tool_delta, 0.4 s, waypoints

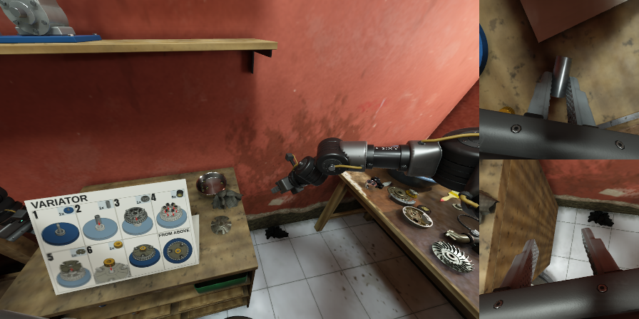R 171 519 453, -26 87 43, 86 0 52, 55. L -650 560 279, 34 94 4, -41 19 -89, 19. Base. Camera 622, 0 63 78, 100 0 0

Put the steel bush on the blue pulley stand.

R500500500 L490432503537473567481
